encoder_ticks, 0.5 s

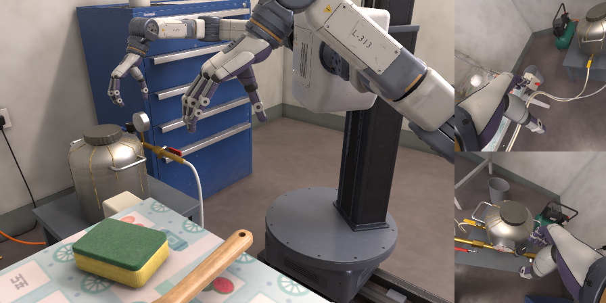R joints 91 36 -85 84 -94 64 -152, 639 -108 301, -17 12 -98, 90 42 -11, 64, tips 14 7 124, 21 86 125, 4 86 125, -13 87 122, -28 89 109. L joints -13 80 52 115 84 -94 17, 413 474 418, 0 0 -100, -100 0 0, 96, tips 15 12 123, 21 -106 124, 4 -106 125, -13 -107 122, -28 -104 102. Torso joints 377. Base. Camera 482 1045 621, -11 -90 -42, -99 13 -4
3089,2462,1080,3005,982,2775,316,64,14,7,124,21,86,125,4,86,125,-13,87,122,-28,89,109,1900,2953,2637,3357,3009,979,2238,96,15,12,123,21,-106,124,4,-106,125,-13,-107,122,-28,-104,102,377,0,0,2048

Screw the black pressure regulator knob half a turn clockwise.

3078,2440,1064,3009,917,2720,235,65,15,7,124,21,87,125,4,87,125,-13,87,122,-28,89,110,1900,2953,2636,3357,3009,979,2238,96,15,12,123,21,-106,124,4,-106,125,-13,-107,122,-28,-104,102,377,0,0,2048
